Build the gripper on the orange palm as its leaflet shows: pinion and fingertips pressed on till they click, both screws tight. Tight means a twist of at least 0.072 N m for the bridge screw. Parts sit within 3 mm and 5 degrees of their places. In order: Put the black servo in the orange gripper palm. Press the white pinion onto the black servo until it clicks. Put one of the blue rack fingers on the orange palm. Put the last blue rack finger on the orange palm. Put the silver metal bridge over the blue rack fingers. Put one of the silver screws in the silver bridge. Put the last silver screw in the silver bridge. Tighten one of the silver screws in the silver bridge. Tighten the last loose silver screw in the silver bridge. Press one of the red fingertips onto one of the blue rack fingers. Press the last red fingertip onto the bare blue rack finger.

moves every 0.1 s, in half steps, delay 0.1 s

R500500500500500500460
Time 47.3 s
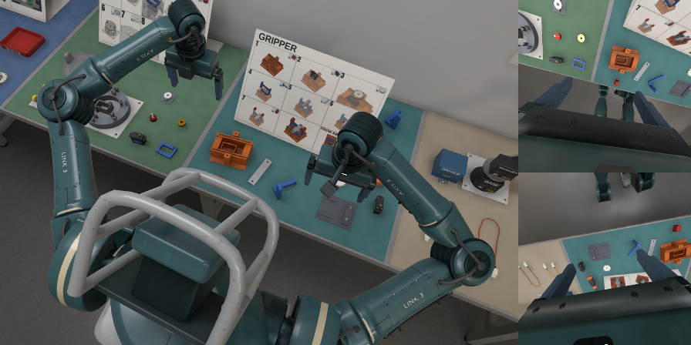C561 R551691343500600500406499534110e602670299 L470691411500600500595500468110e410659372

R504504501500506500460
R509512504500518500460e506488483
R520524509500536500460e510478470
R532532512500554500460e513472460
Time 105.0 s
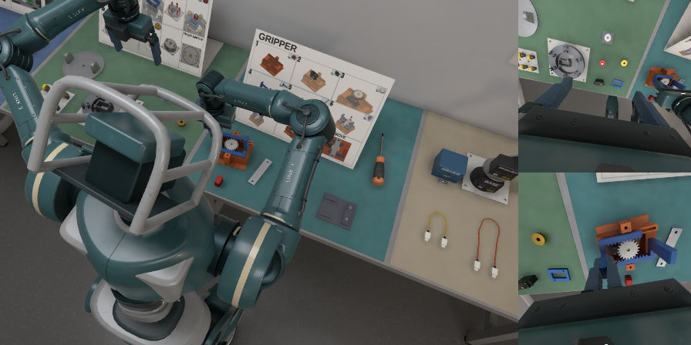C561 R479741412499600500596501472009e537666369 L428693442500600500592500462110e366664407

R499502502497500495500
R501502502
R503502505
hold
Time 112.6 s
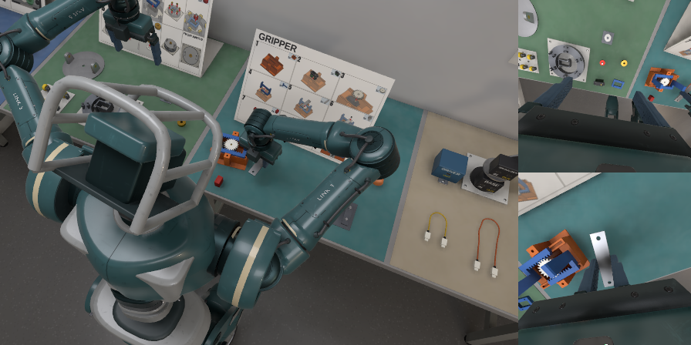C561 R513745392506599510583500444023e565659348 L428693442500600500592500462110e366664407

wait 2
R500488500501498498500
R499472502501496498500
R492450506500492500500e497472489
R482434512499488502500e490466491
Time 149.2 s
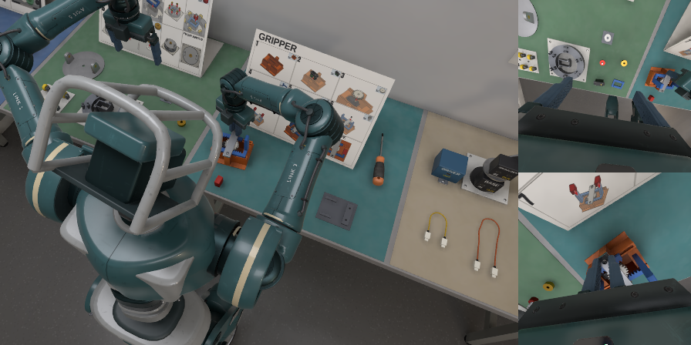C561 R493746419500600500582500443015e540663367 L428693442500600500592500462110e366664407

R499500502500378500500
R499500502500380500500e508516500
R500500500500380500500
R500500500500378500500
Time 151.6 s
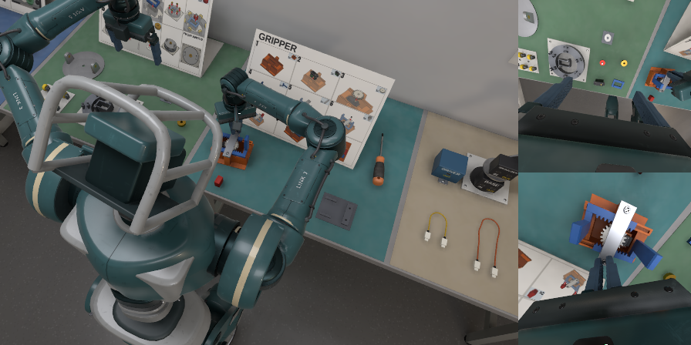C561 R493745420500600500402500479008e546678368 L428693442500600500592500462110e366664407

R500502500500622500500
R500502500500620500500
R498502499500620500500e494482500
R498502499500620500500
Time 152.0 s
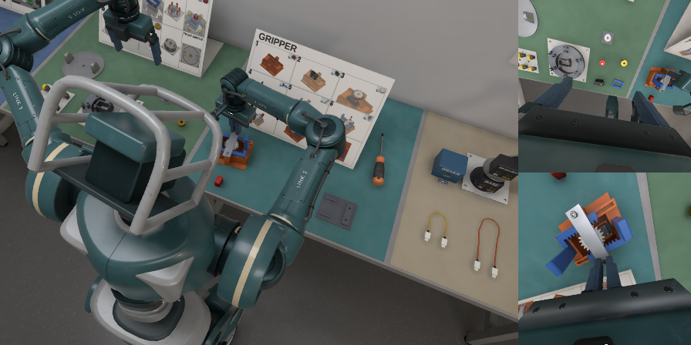C561 R494745420500600501422499563008e546676368 L428693442500600500592500462110e366664407

R498502499500620500500
R498502501500622500500
R498502501500622500500
R498502501500620500500
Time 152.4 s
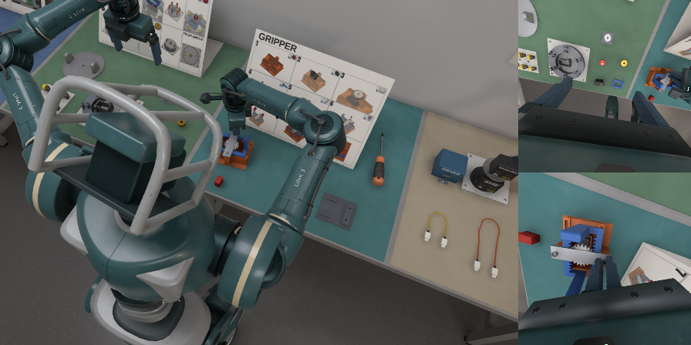C561 R494745420500600500500500600008e545673368 L428693442500600500592500462110e366664407

R498502499502620501500
R498502501502622501500e492480500
R499502502500622500500
R499502502500622500500
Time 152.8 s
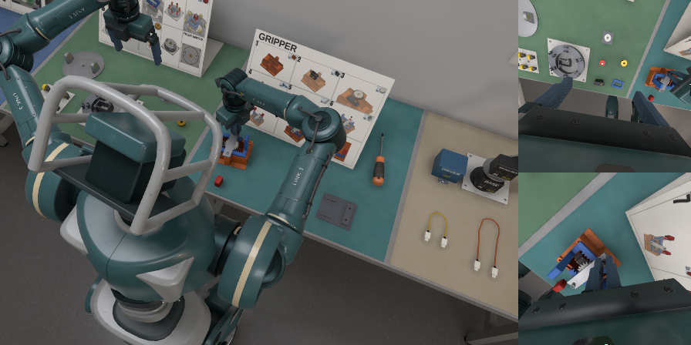C561 R493746420500600501577500564008e544670368 L428693442500600500592500462110e366664407

R499502502502620501500
R499502502502622501500
R499502502500622500500
R500502500500620500500e485478500
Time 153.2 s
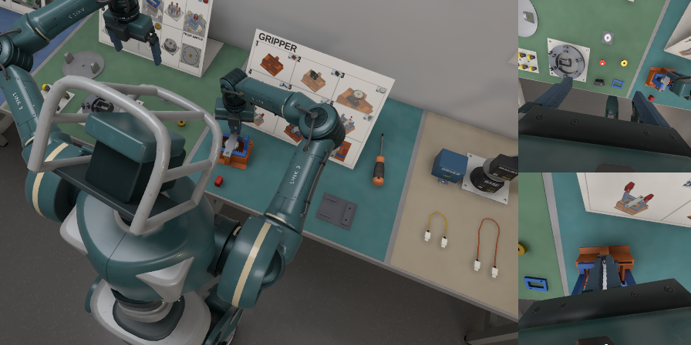C561 R493746420500600501598500481008e542667368 L428693442500600500592500462110e366664407

R500502500500622500500
R502502501500620500500
R502502501500620500500
R502502501500622500500
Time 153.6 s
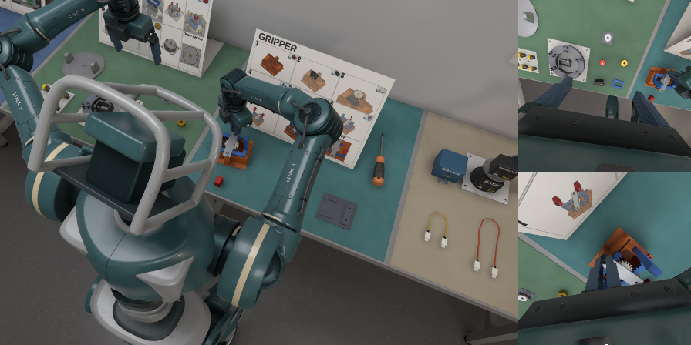C561 R493746420499600501547501412008e539662367 L428693442500600500592500462110e366664407

R502502501500620500500e478474498
R502502501498622499500
R502502499498614499514
R502502499499572498507
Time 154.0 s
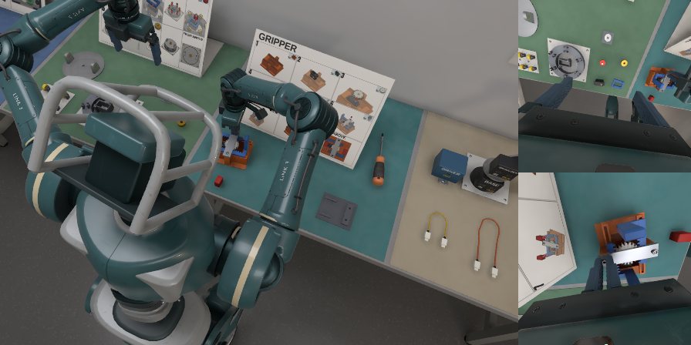C561 R493746420499600501462500407009e535657367 L428693442500600500592500462110e366664407

R500500500501528498500
hold
hold
hold
R500500500500450500500
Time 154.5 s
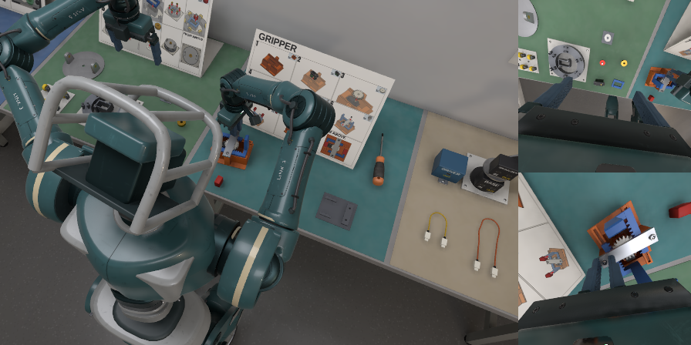C561 R493746420500600501443501418015e533655367 L428693442500600500592500462110e366664407

R500500500500400500500
R500500500499380502500
R500500500500380500500
R499500502500380500500
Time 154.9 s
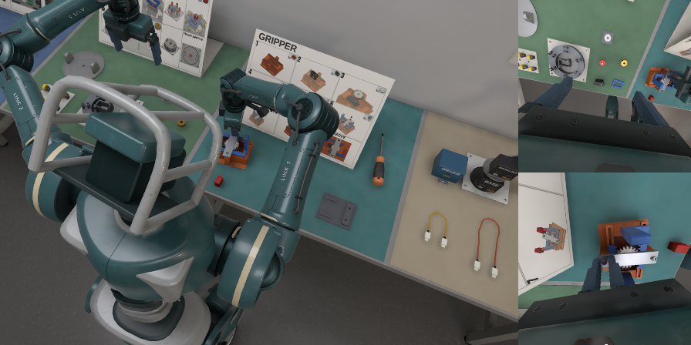C561 R493746420500600500496500400015e537659367 L428693442500600500592500462110e366664407

R499500502500378500500
R500500500500378500500
R500500500500378500500
R500500500500378500500
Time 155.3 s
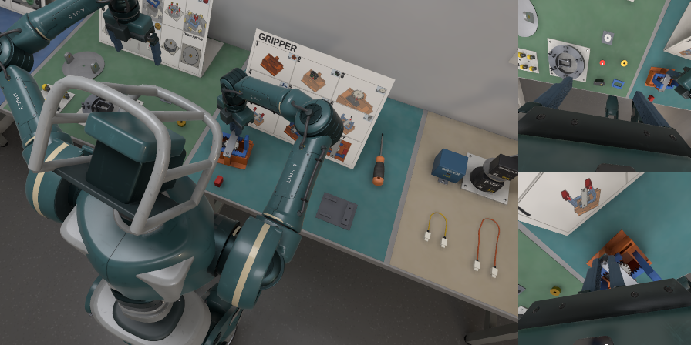C561 R493746420500600501575500434015e540664368 L428693442500600500592500462110e366664407

R500500500500380500500e508512500
R500500500500378500500
R500500500500380500500
R499500502500380500500
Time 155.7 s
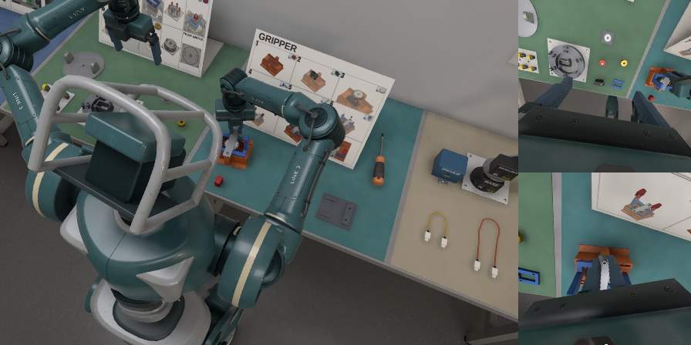C561 R493746420500600501599500517015e542668368 L428693442500600500592500462110e366664407

R499500502500380500500
R500500500500378500500
R500500500500378500500
R500500500500378500500
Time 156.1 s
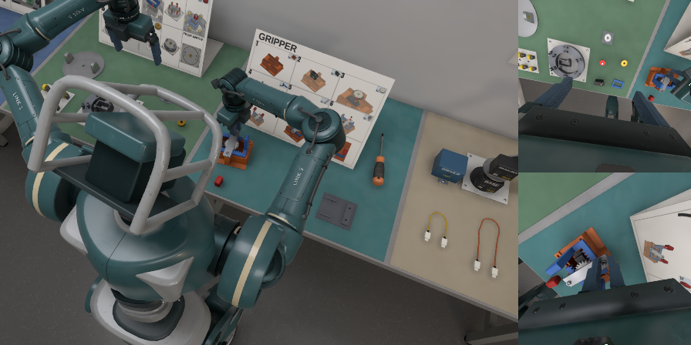C561 R493746420500600501550499587015e544672368 L428693442500600500592500462110e366664407

R500500500500378500500
R500500500500380500500e502506501
R498500499500378500500
R498500499500378500500
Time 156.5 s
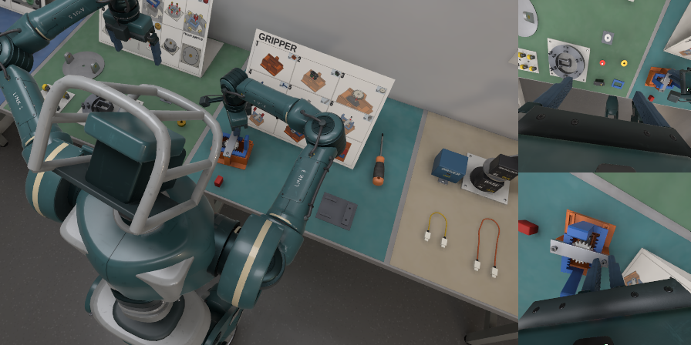C561 R493746420500600501464499593015e545674368 L428693442500600500592500462110e366664407

R500500500498380499500
R501498502500380500500
R500500500500378500500
R498500499500378500500
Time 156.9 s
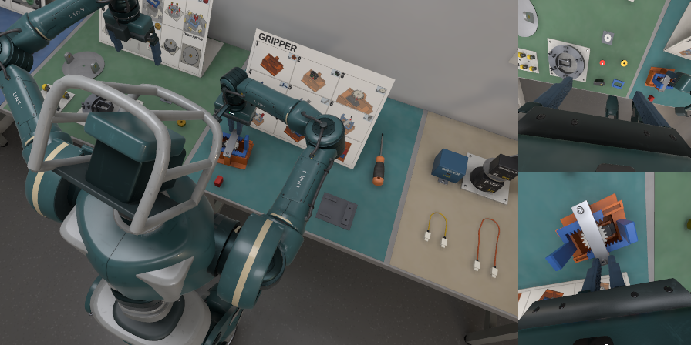C561 R493745420499600501405499531015e546677368 L428693442500600500592500462110e366664407

R500500500501388498485
R500500500501428498500
R500500500500472500500
hold
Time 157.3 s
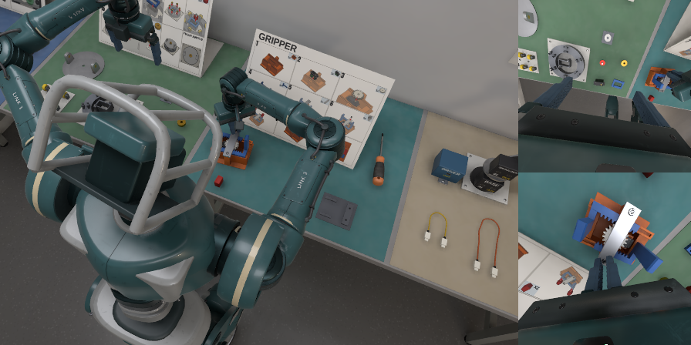C561 R493745420500600501409500458008e546679368 L428693442500600500592500462110e366664407

R500500500500510500500
R500502500500550500500e498490499
R500502500500594500500
R500502500500616500500
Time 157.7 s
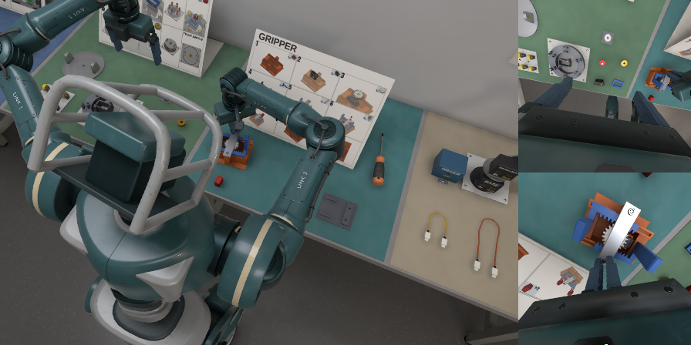C561 R493745420500600501405500469008e546678368 L428693442500600500592500462110e366664407

R498502499500620500500
R498502499500620500500
R498502499500622500500e499486498
R498502499501622502500
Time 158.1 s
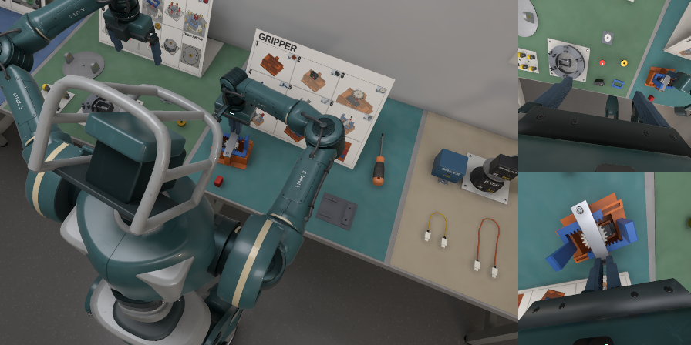C561 R494745420500600500415500553008e546676368 L428693442500600500592500462110e366664407

R498502499502620501500
R498502499500620500500
R498502501499620502500
R498502501501622502500e496484499
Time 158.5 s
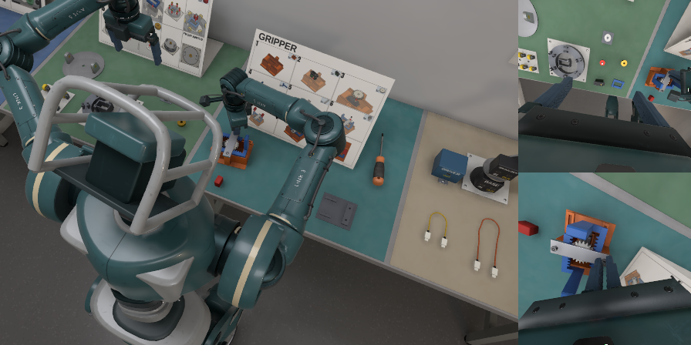C561 R494745420500600500487500599008e545674368 L428693442500600500592500462110e366664407

R498502501502622501500
R498502501500620500500
R498502501500620500500
R498502501500622500500
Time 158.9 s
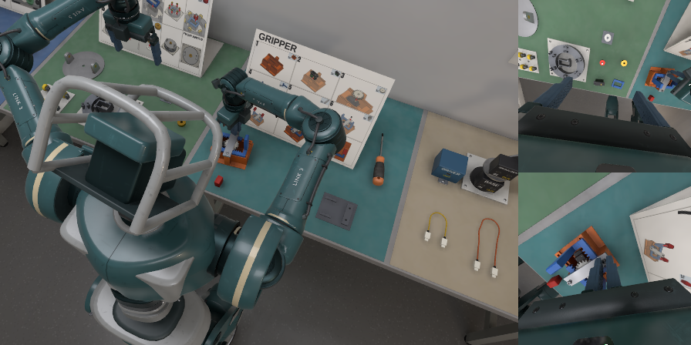C561 R493745420500600500569500573008e544671368 L428693442500600500592500462110e366664407

R499502502502620501500e492482500
R499502502502620501500
R499502502500622500500
R501502502500622500500e485478500
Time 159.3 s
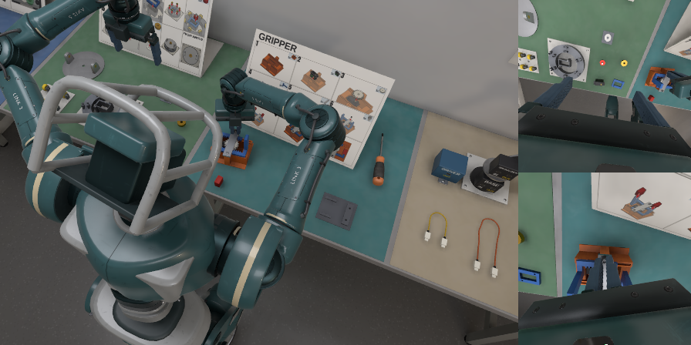C561 R493746420499600501600501494008e542667368 L428693442500600500592500462110e366664407

R501502502500622500500
R501502502501622498500
R502502501501622498500
R504502501500622500500
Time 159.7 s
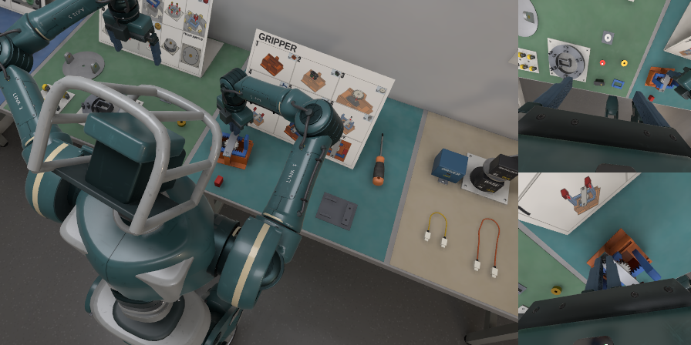C561 R493746420499600501558501418008e539663368 L428693442500600500592500462110e366664407

R504502501500622500500
R502502499498622499500
R502502499498612499514
R502502499498570499507
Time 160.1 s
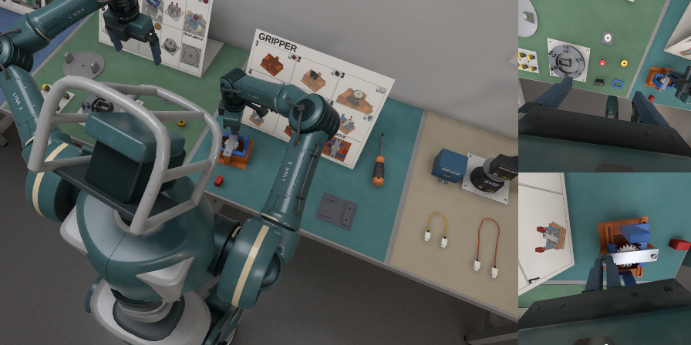C561 R493746420499600501473501404008e536659367 L428693442500600500592500462110e366664407

R502502499498528499500
hold
hold
hold
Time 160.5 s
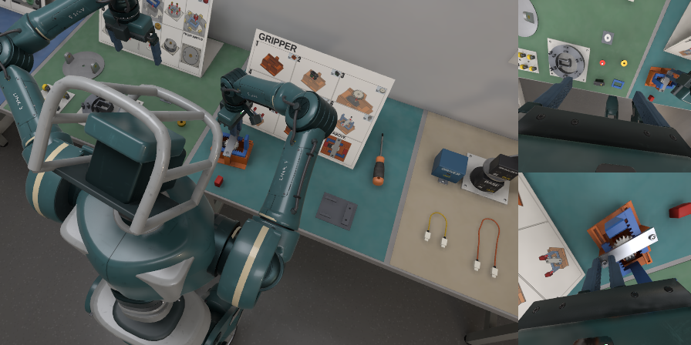C561 R493746420499600500443500417015e535657367 L428693442500600500592500462110e366664407

R498500499500450500500
R498500499500400500500e512514501
R502500501502380501500
R500500500502380501500
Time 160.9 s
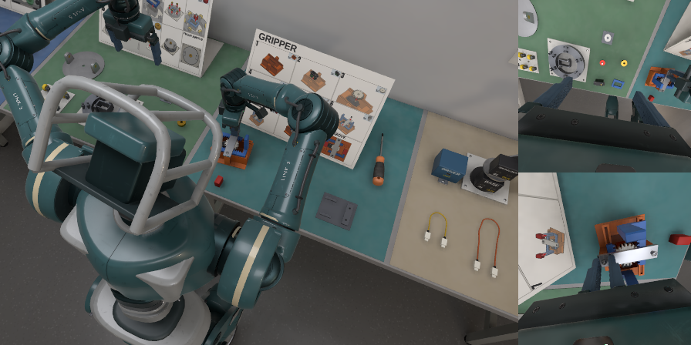C561 R493746420500600500486500401015e536659367 L428693442500600500592500462110e366664407

R500500500500378500500
R499500502500378500500
R501500502500378500500
R502500501500380500500
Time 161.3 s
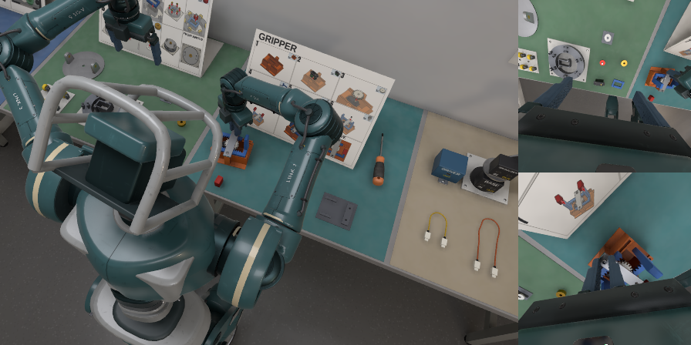C561 R493746420499600500568501427015e540664368 L428693442500600500592500462110e366664407

R500500500500380500500
R498500499500378500500
R500500500502378501500e508512500
R500500500502380501500
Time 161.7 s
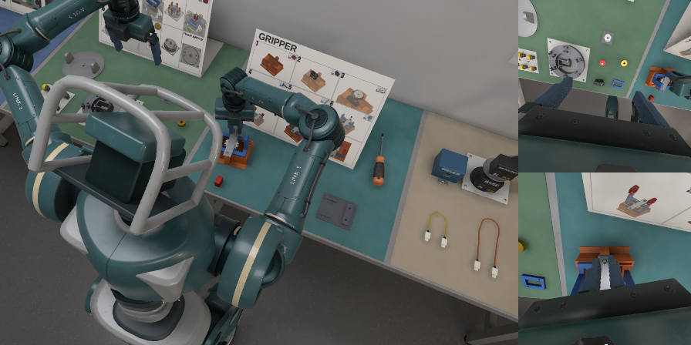C561 R493746420500600500600500506015e542668368 L428693442500600500592500462110e366664407

R500500500500378500500
R499500502500378500500
R499500502500378500500
R500500500500380500500
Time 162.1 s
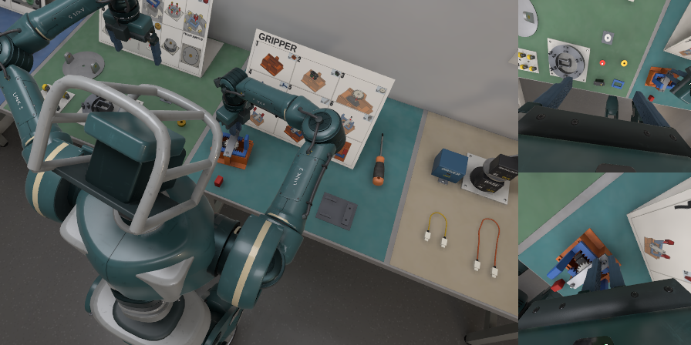C561 R493746420500600501558500582015e544671368 L428693442500600500592500462110e366664407

R500500500500380500500
R502500501500378500500
R502500501500378500500e502506501
R500500500500380500500
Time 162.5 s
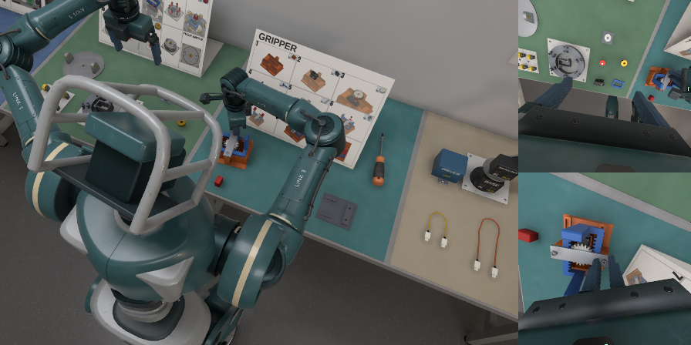C561 R493746420500600501473499596015e545675368 L428693442500600500592500462110e366664407

R498500501500380500500
R500500500500378500500
R500500500501378498500
R500500500501378498500
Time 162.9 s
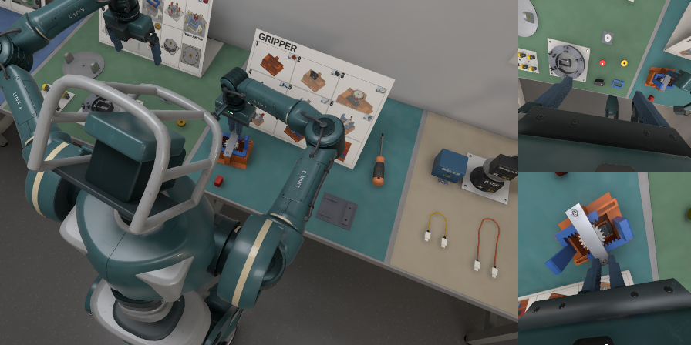C561 R494746420500600501408499540015e546677368 L428693442500600500592500462110e366663407

R500500500500380500500
R502500501500388500485
R500500500500428500500
R498500499500472500500
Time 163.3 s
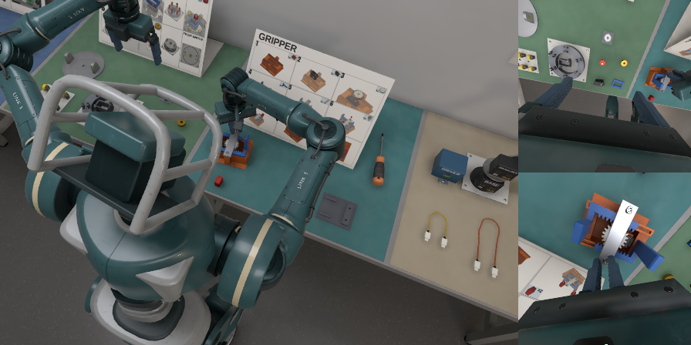C561 R493746420500600501408500460009e546679368 L428693442500600500592500462110e366663407

R500500500
R500500500500508500500
R500500500500550500500e498490499
R500502500500594500500
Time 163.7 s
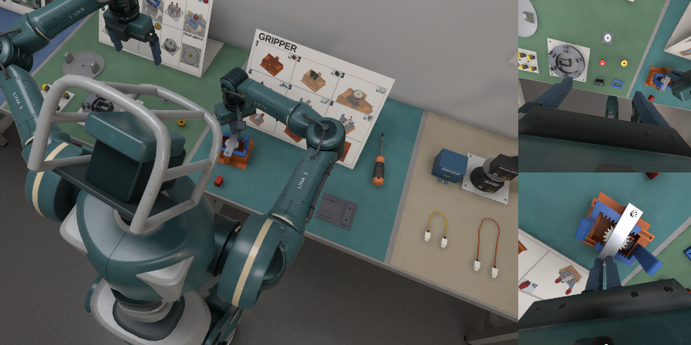C561 R493746420500600501408500461008e546679368 L428693442500600500592500462110e366663407

R500502500500616500500
R500502500500620500500
R498502499500620500500
R498502499500620500500e496490501
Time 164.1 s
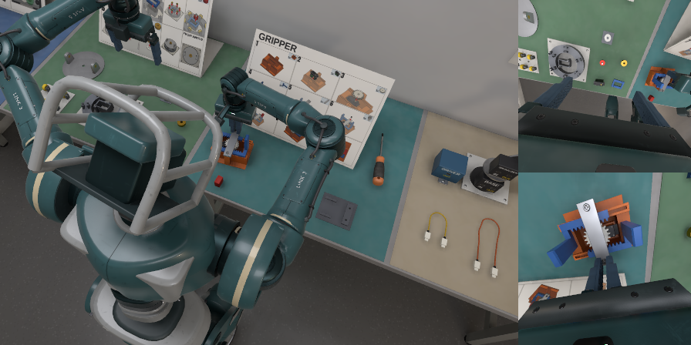C561 R494746420500600501409500542008e546677368 L428693442500600500592500462110e366664407

R498502499499620502500
R498502501499622502500
R498502501500622500500e494486500
R498502501502620501500
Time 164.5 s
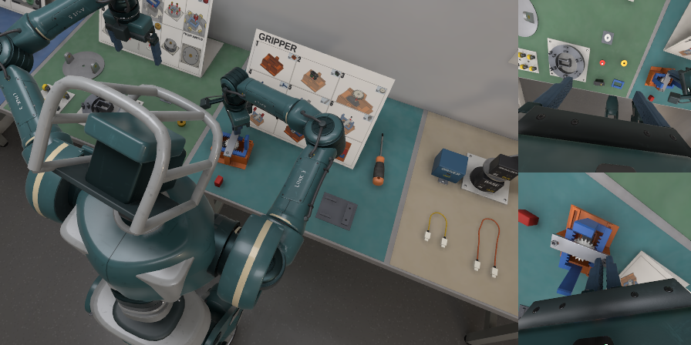C561 R494746420500600500475500597008e545675368 L428693442500600500592500462110e366664407

R498502501502620501500
R498502501502622501500
R498502501500622500500e492482500
R498502501500622500500
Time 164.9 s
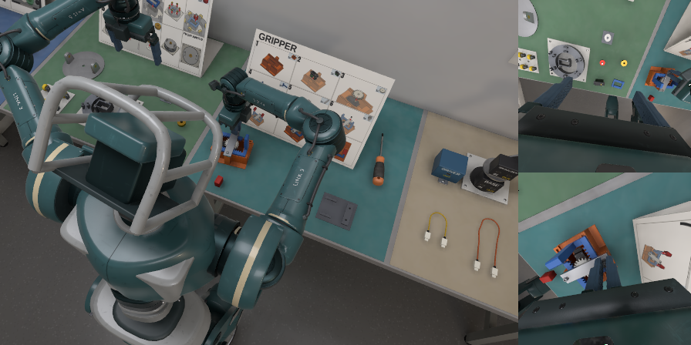C561 R494746420500600501559500581008e544672368 L428693442500600500592500462110e366664407

R499502502502622501500
R499502502502622501500
R499502502500622500500
R499502502500622500500
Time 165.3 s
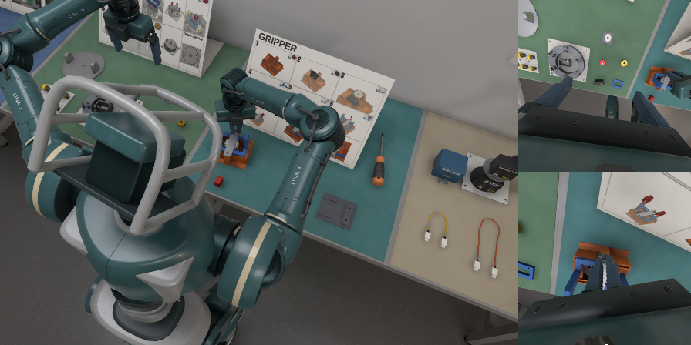C561 R493746420500600500600500505008e543669368 L428693442500600500592500462110e366664407

R501502502500620500500e487480501
R501502502500620500500
R502502501501622498500
R502502501501622498500
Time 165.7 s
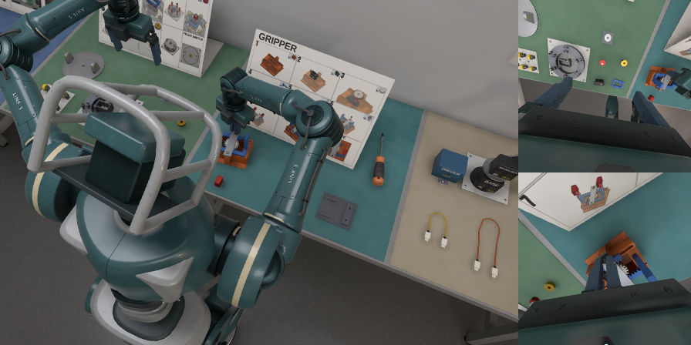C561 R493746420499600500567501426008e541665368 L428693442500600500592500462110e366664407

R502502501501622498500
R502502501500620500500e482476499
R502502499500620500500
R502502499500612500514
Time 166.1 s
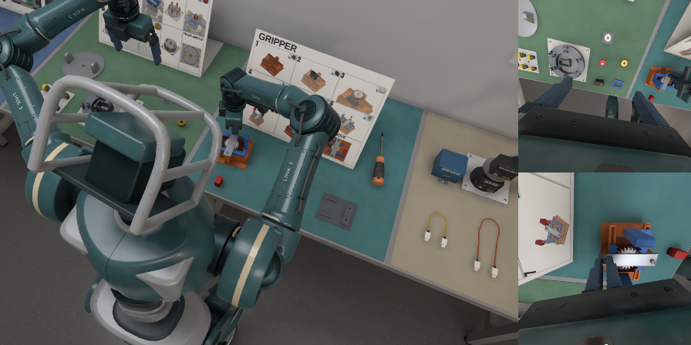C561 R493746420499600501485501401008e537660368 L428693442500600500592500462110e366664407

R502502499498572499507
hold
R500502500500504500500
hold
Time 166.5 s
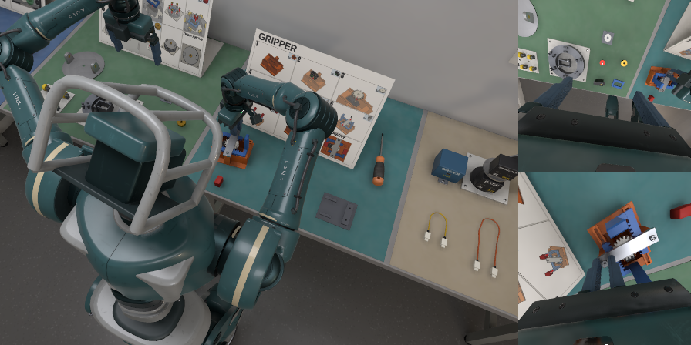C561 R494746420500600500445500417015e535657367 L428693442500600500592500462110e366664407

hold
R500500500500450500500
R500500500500402500500
R500502500500380500500
